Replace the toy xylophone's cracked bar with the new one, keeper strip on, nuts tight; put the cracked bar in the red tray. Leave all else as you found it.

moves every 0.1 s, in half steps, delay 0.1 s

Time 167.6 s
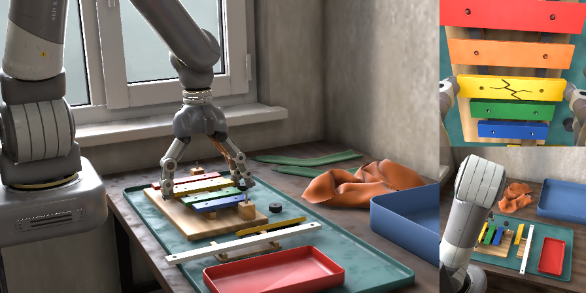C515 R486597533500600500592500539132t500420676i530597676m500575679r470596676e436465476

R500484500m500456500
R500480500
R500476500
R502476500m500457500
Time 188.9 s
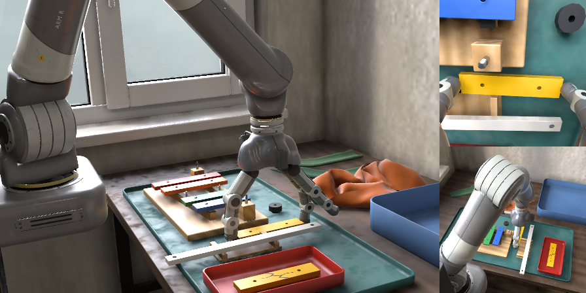C515 R518606496500600500593500537132t500419676i530622659m500574678r470620661e450470472

R502488498t500514503i500492506r500493505
R500488498t500510501i500492506
Rt500509500i500492506m500488500r500497502
R500496500t500510500i500492505m500486500r500495503
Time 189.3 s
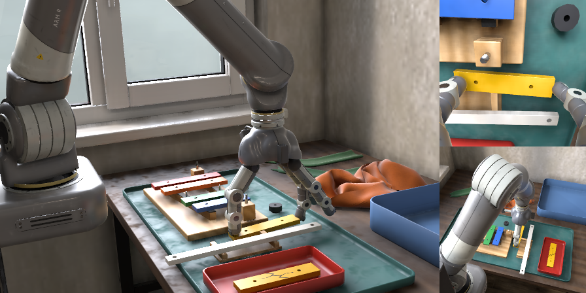C515 R518603496500600500593500537115t500426677i530612667m500564679r470611668e448469473

Rt500512500i500492505m500484499r500493504
Rt500515500i500494504m500482499r500494504
Rt500516500i500493504m500481499r500493504
R500502500t500515501r500494503
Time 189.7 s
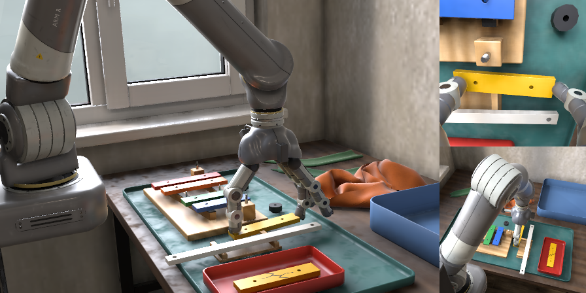C515 R519603496500600500593500537114t500427676i530605672m500564679r470605672e448469473

R498506500t500511501i500498501m500485500r500498501
Rt500503501i500503499m500495501r500503499
Rt500499500i500504498m500501500r500505498
Rt500498500m500502500
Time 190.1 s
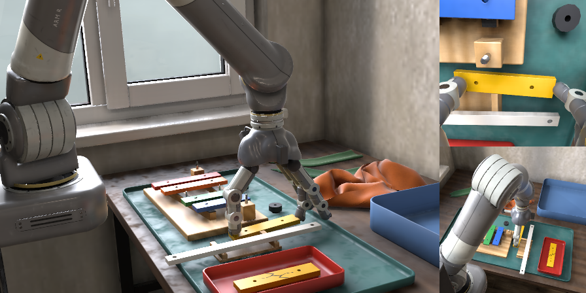C515 R518604496500600500593500537115t500427676i530603673m500565678r470604673e448470473

Rt500497500m500502500
Rt500496500m500503500r500500499
Rt500490500i500510493m500513500r500506496
Rt500484500i500513491m500521500r500509494
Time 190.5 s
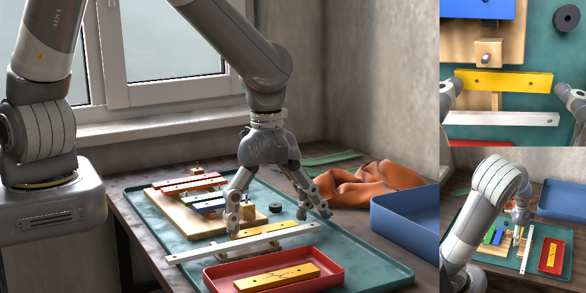C515 R518604496500600500593500537127t500421676i530606671m500571679r470606671e448470473

Rt500487500i500514490m500519500r500512491
Ri500512491r500508494
Ri500508493r500505496
Rr500506495
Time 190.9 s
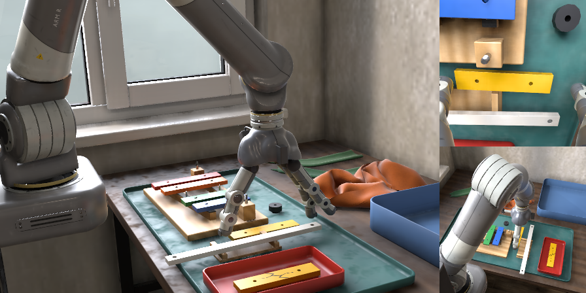C515 R518604496500600500593500537153t500408676i530622660m500590678r470616664e448470473

Ri500503498r500505496
Rr500505496
Rr500505496
Rr500505495
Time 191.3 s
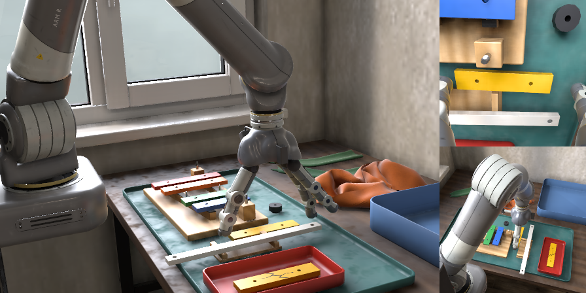C515 R518604496500600500593500537153t500408676i530624658m500590679r470621660e448470473

Rr500504496
R498500498t500501500i500501499
R490502495t500505502i500500499m500494502r500503497
R480504493t500503500i500501499m500497500r500504496
R484508495t500502501m500497501e492500493
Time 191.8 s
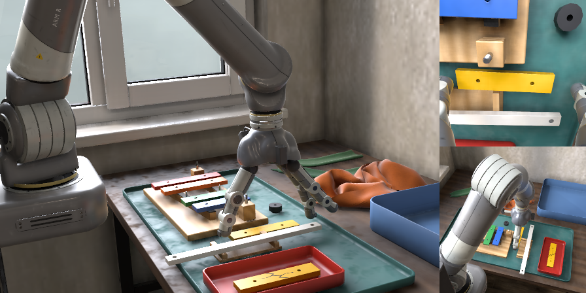C515 R517604496500600500593500537153t500409676i530623659m500589679r470620661e447469473

R494510500t500506502i500499500m500491503r500501499
R500512500t500501499i500503497m500502499r500505496
R500508500t500504501i500502498m500494501r500504497
Rt500508503i500501499m500486503r500500499
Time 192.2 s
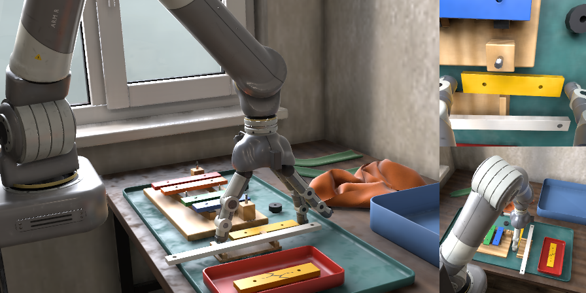C515 R515606495500600500593500537146t500414677i530619662m500583680r470620661e447470472

Rt500514504i500496503m500477504r500494505
Ri500493505m500478504r500492506
Rt500511502i500494504m500481503r500492506
Rt500511501i500497502m500482502r500492506
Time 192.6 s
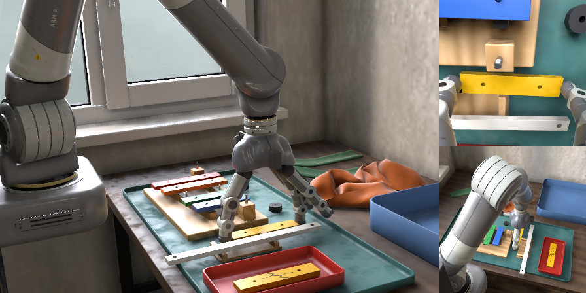C515 R515606495500600500593500537134t500419679i530610669m500576682r470615665e447469472

Rr500492505
Rt500512501i500502498m500481502r500492505
Rt500513502m500479502r500495503
Rt500513502i500503498m500478502r500494503
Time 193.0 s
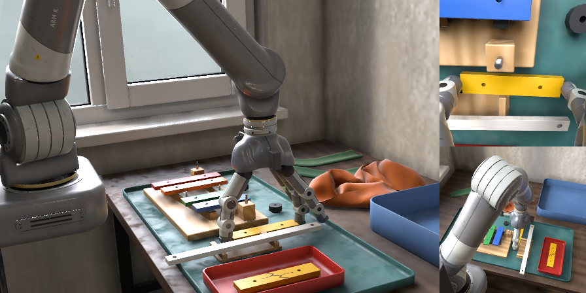C515 R515606495501600500593499537133t500420678i530604673m500576681r470606671e447469472

hold
R500504500
Rt500513502r500495502
hold
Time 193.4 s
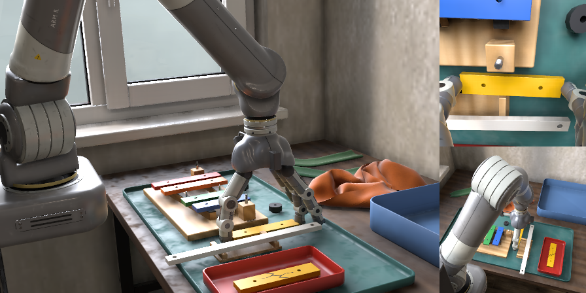C515 R515606495500600500593500537133t500420678i530605672m500576680r470597675e447470472

Rr500495502
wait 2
R498502500
R498500500
R500498498
R500496498
R500492500
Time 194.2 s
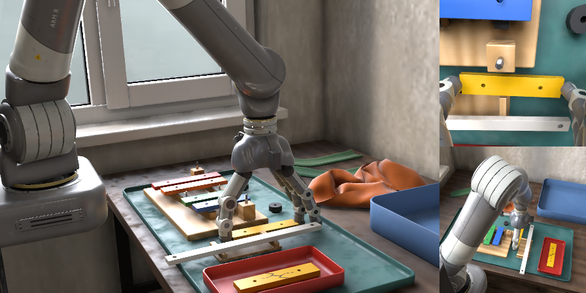C515 R515606495500600500593500537133t500420677i530605672m500576680r470595676e447469472

R500490502
R500488502
R502490502
R500492502
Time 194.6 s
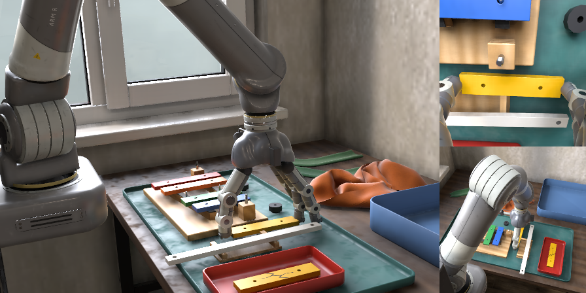C515 R515604495500600500593500537133t500420677i530605672m500576680r470595676e446469473

R500498500
hold
hold
R500488502
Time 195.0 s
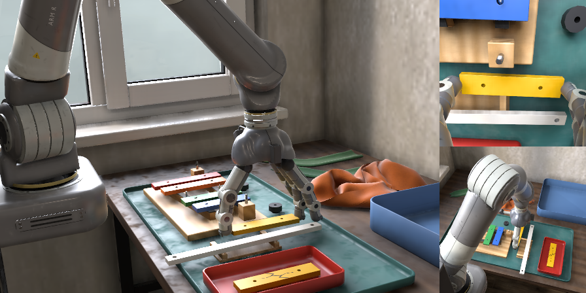C515 R516603495500600500593500537133t500420677i530605672m500576680r470595676e445468473

R500476502
R498464500
R498458498
R500452500
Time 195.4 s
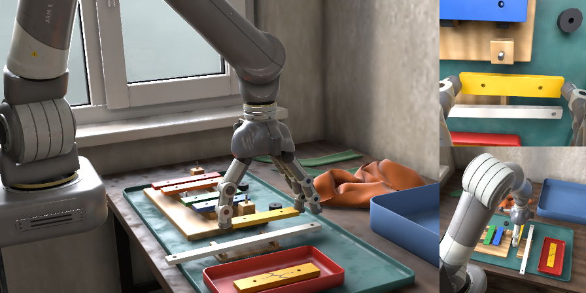C515 R515597496500600500593500537133t500420677i530605672m500576680r470595676e440466477

R500450502
R496452506
R487456513
R474470530
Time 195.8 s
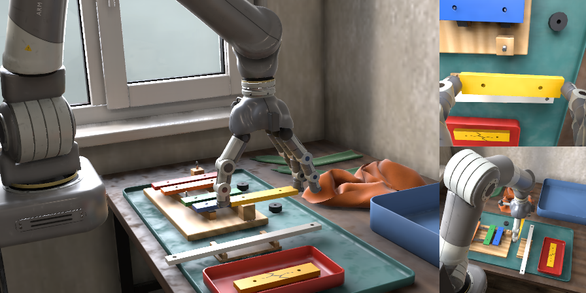C515 R514586496500600500593500537133t500420677i530605672m500576680r470595676e432462485

R463486548
R456496555500498500500
R456500555
R456500555
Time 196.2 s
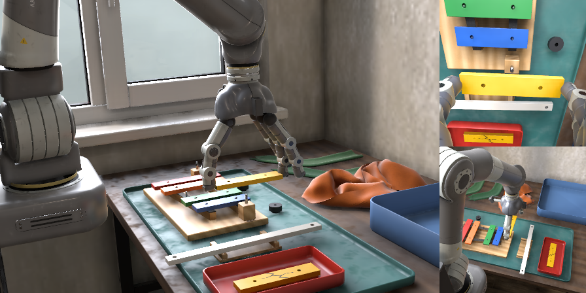C515 R506583507500600500593500538132t500420677i530605672m500576680r470595676e423459499

R456500555
R454500555e455502575
R454500555
R456502555502498502500e457506545
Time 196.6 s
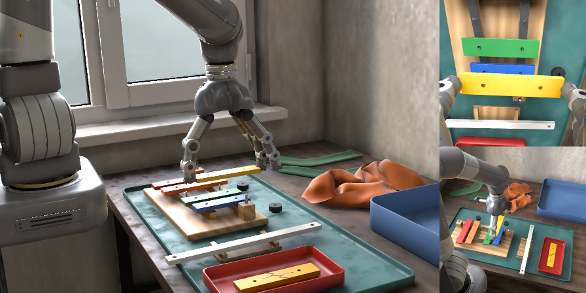C515 R496584519501600499593500538132t500420677i530605672m500576680r470595676e413459515

R456502555e463504518
R461504549e472500498
R465508542e483498487
R480510527
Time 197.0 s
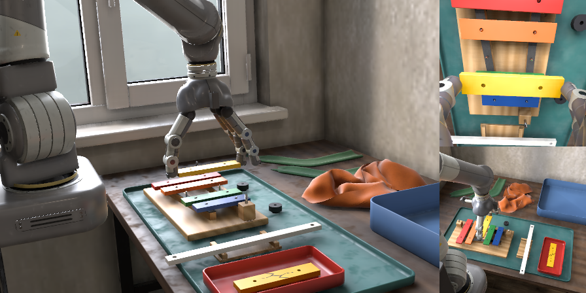C515 R487584531500600500592500539132t500420677i530605672m500576680r470595676e406460517

R493510510
hold
hold
R500500500
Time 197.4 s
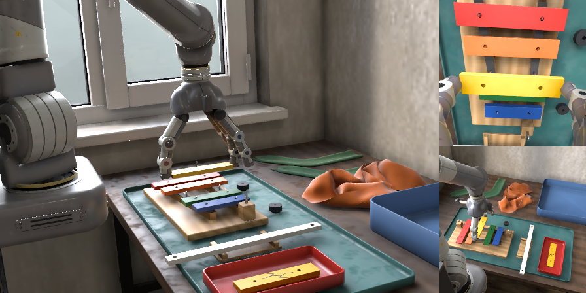C515 R486586533500600500592500539132t500420677i530605672m500576680r470595676e407460516

hold
hold
R500504500
R500512500
R500518498
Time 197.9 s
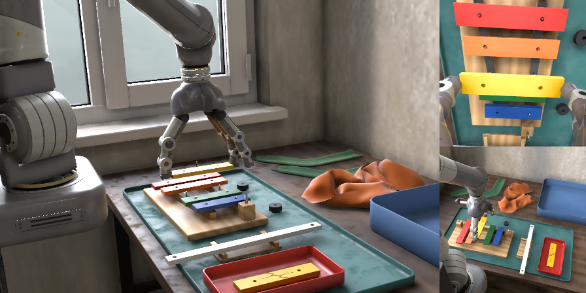C515 R485587533500600500592500539132t500420677i530605672m500576680r470595676e408460515

R502522498
R502526500
R500526500
R498518500
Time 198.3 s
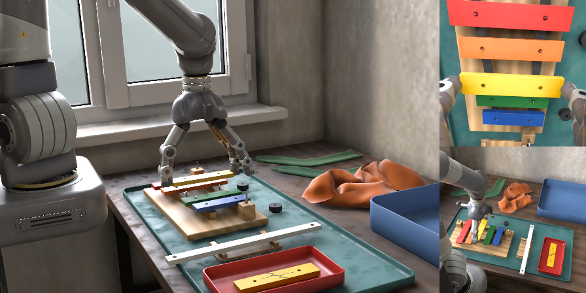C515 R486592533499600500592501539132t500420677i530605672m500576680r470595676e415459510

R500512500
hold
R502502500
hold
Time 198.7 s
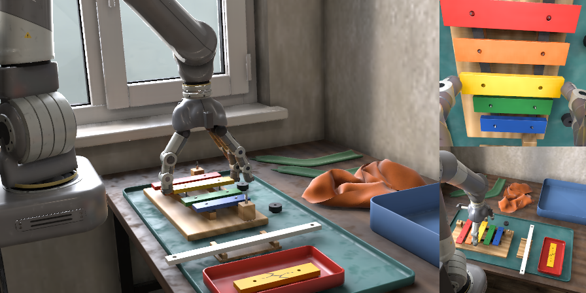C515 R486594533499600500592500539132t500420677i530605672m500576680r470595676e417459508

hold
R500500498500498500500
R500502498
hold
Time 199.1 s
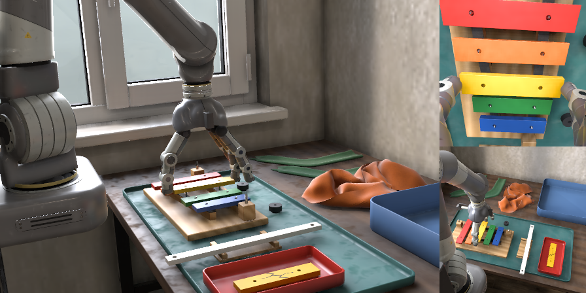C515 R486595533500600500592500540132t500420677i530605672m500576680r470595676e418459507

R500504500
R500504500
R500504498
R500504498
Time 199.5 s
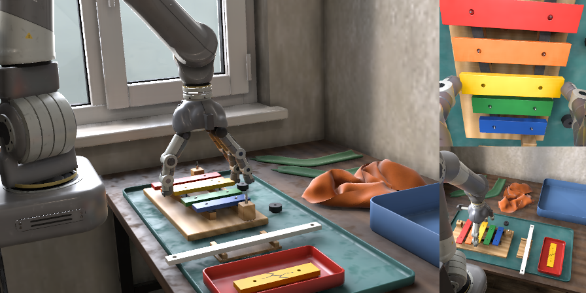C515 R486595533499600500592500540132t500420677i530605672m500576680r470595676e419459506

R500506500
R500506500
R500506500
R500504500
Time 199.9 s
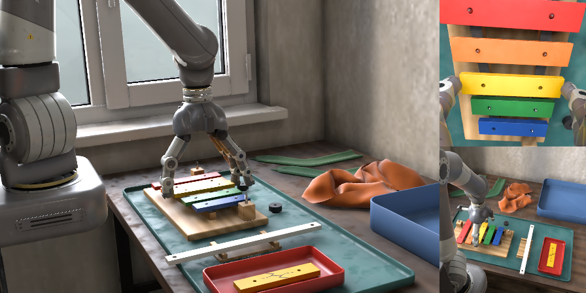C515 R486597532500600500592500539132t500420677i530605672m500576680r470595676e421459504

R500504500
R500504500
R500504500
hold
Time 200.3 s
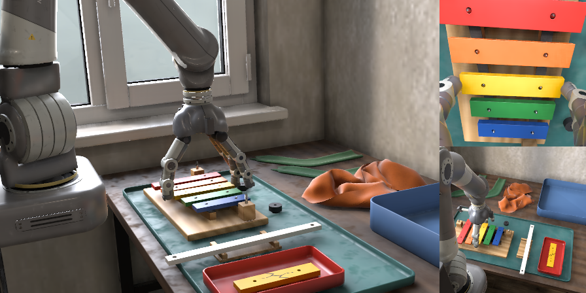C515 R486598533500600500592500540132t500420677i530605672m500576680r470595676e422459503

hold
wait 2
Rt500511502i500502499m500484502
Rt500504501i500501500m500495501
Rt500499500m500501500
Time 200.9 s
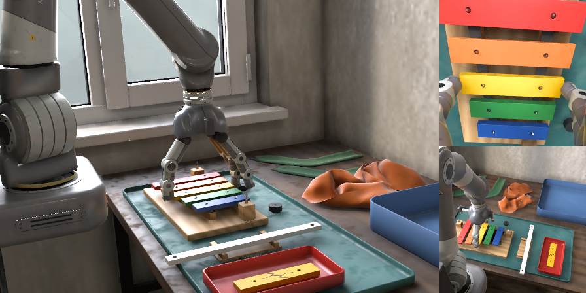C515 R486598533500600500592500540134t500420677i530606671m500577680r470595676e423459503

Rt500497500m500502500
Rt500496501m500503501
Rt500496501m500503501
Rt500496500i500506496m500504500r500508496
Rt500496499i500512491m500504499r500517491
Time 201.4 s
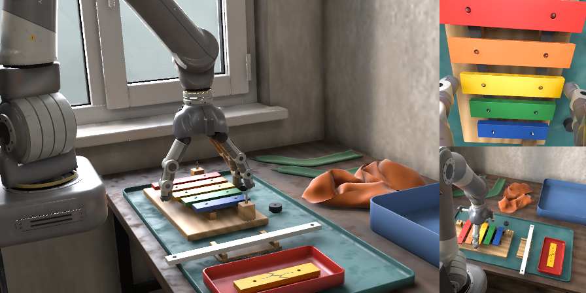C515 R486598533500600500592500540143t500415678i530605672m500581681r470595676e423459503

Ri500509494m500504498r500517491
Rt500497498i500512490m500504498r500516489
Ri500510492r500514489
Rt500498499i500508493m500502499r500511491
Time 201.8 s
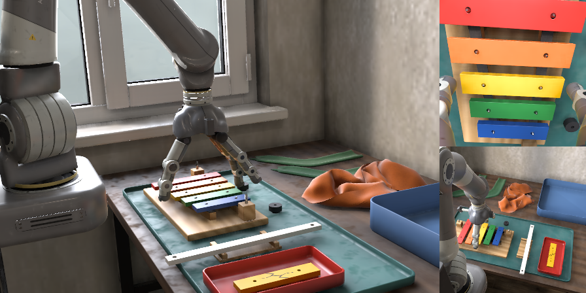C515 R486598533500600500592500540150t500412677i530616664m500586679r470615665e423459503

Ri500506495
Rm500501500r500504497
R500496500
R500490500t500499500m500501500
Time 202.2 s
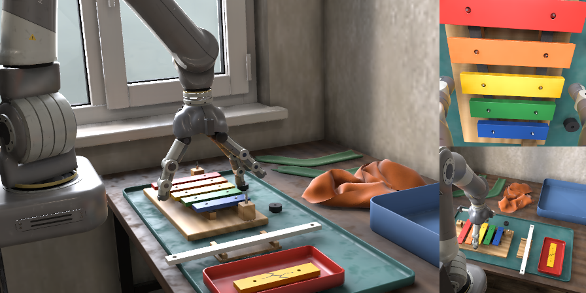C515 R486598533500600500592500540153t500411676i530624657m500587678r470625657e422459503

R498480500m500501500
R498468498t500498500m500502500
R500454498t500498500
R500446500t500498500m500502500
